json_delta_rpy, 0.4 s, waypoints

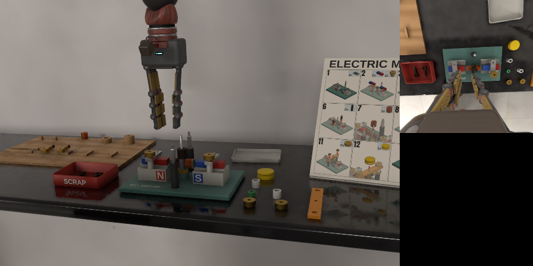R 444 -456 159, 0 1 -100, -28 -96 -1, 28. Camera -516 -565 376, 97 4 -26, 3 -100 -5

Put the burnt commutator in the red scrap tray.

{"arm": {"position": {"x": -4.4, "y": -27.5, "z": -5.2}, "rotation": {"roll": -0.5, "pitch": 0.0, "yaw": 0.2}}}
